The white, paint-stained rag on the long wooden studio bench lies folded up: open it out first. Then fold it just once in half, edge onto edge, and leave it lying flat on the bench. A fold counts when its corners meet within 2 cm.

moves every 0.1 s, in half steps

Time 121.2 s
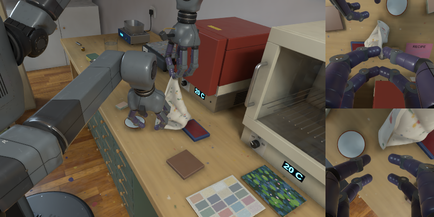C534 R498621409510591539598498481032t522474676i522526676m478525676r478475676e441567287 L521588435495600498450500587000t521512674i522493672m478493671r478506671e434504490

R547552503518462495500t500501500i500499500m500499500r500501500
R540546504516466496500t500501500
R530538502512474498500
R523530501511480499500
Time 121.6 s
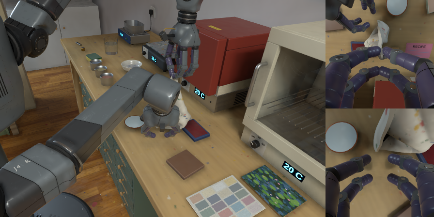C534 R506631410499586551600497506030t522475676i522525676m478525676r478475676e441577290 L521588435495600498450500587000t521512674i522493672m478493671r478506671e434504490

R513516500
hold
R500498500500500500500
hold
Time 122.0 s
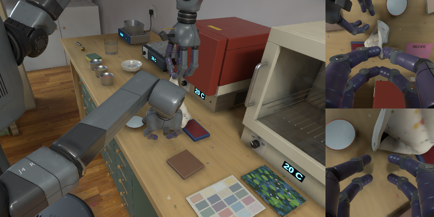C534 R508633410497585553599497511030t522475676i522525676m478525676r478476676e441579291 L521588435495600498450500587000t521512674i522493672m478493671r478506671e434504490

hold
R498502510e503492505 L500498500
R496502522 L498496501
R494502532
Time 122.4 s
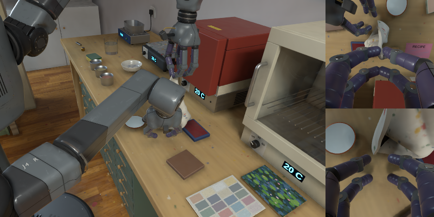C534 R507634414497585553599497511030t522475676i522525676m478525676r478476676e442578293 L521587435495600498450500587000t521512674i522493672m478493671r478506671e434503490

R495502534 L499498503
R496502536 L499496503
R498502530 L499494503
R497502524
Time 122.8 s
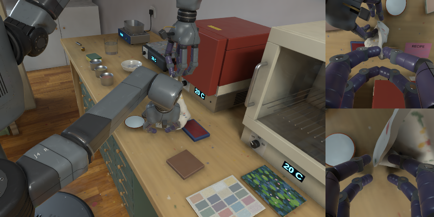C534 R507634421497585553599497511030t522475676i522525676m478525676r478476676e444579298 L521587436495600498450500587000t521512674i522493672m478493671r478506671e433503490

R497500515t500501500i500499500m500499500r500501500 L498496501
R497500508t500505499i500493498m500493498r500507498 L498496501
Rt500504500i500496500m500496500r500504500 L498496501
Rt500505499i500493498m500492498r500508498 L498496501
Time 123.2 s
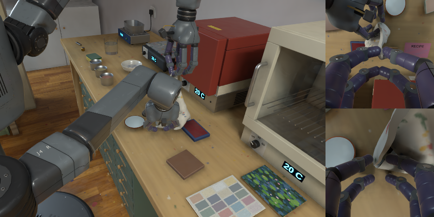C534 R506634422497585553599497511021t522480676i522520675m478520676r478480676e444579300 L520586436495600498450500587000t521512674i522493672m478493671r478506671e433503491

Rt500512496i500483494m500483494r500517494 L498496501
Rt500501500i500499500m500499500r500501500
Rt500507498i500490497m500490497r500509497
Rt500495502i500507503m500507503r500493503
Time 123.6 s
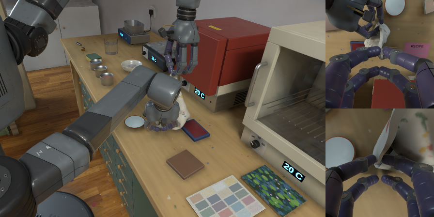C534 R506634422497585553599497511004t522487674i522510673m478510673r478490673e444579300 L520586436495600498450500587000t521512674i522493672m478493671r478506671e433503491

Rt500500501i500500501m500500501r500500501
Rt500503499i500496499m500496499r500504499
Rt500508497i500490496m500490496r500511496
Rt500513494i500482492m500482492r500518492
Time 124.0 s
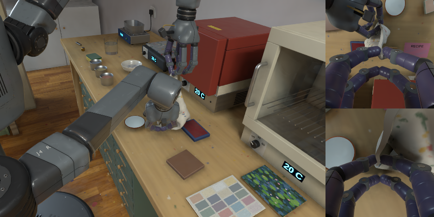C534 R506634422497585553599497511000t522489673i522508672m478507672r478493672e444579300 L520586436495600498450500587000t521512674i522493672m478493671r478506671e433503491

Rt500515493i500479489m500479489r500521489
Rt500522489i500471483m500471483r500529483
Rt500522488i500470482m500470482r500530482
Rt500523488i500469482m500470482r500530482
Rm500469482r500530482
Ri500468482
R497496499500502500500i500468481r500531481 L500498500
R487484498496510505500m500469481 L499498503
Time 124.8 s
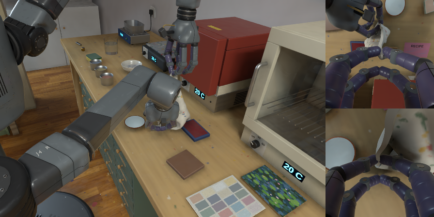C534 R506634422497585553599497510000t522490674i522508672m478506672r478493672e444579299 L520586436495600498450500587000t521512674i522493672m478493671r478506671e433503491

R477468494490518507500i500468481 L499496503
R468450490486528512500 L497494504
R460442487483534515500e503450489 L497494504
R460442487483534515500e504448495 L499494503
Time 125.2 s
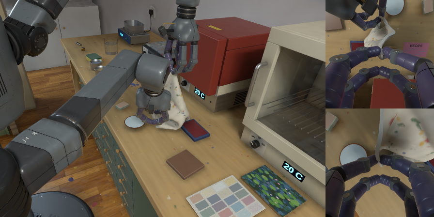C534 R500625420500589545599505490000t522490674i522508672m478506672r478493672e444571297 L520585437495600498450500587000t521512674i522493672m478493671r478506671e432503491

R463448490485530515500e504452498 L499496503
R467450493486528512500 L499496503
R467450493485528510500 L499496503
R467448493487528509500 L499494503
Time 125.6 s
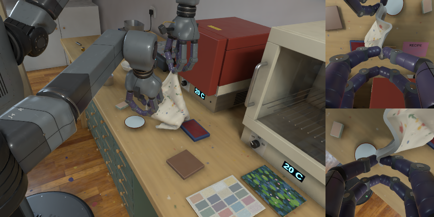C534 R491612417501594534593511464000t521490674i522508672m478506672r478493672e445561296 L520584438495600498450500587000t521512674i522493672m478493671r478506671e431503491

R466448491486528507500 L497494504
R466448491486528507500
R467450493487528509500 L499496503
R468452494487528509500 L499494503
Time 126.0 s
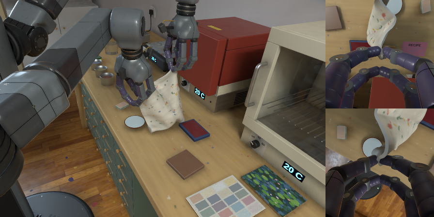C534 R484601415502597524582512444000t521490674i522507672m478506672r478493672e445553298 L520583438495600498450500587000t521512674i522493672m478493671r478506671e431503492

R468450494486528507500e498452514 L499494503
R468450494487528505500e497450515 L499494503
R468450494486530503500e496452518 L499494503
R465448493486532503500e495452521 L499494503
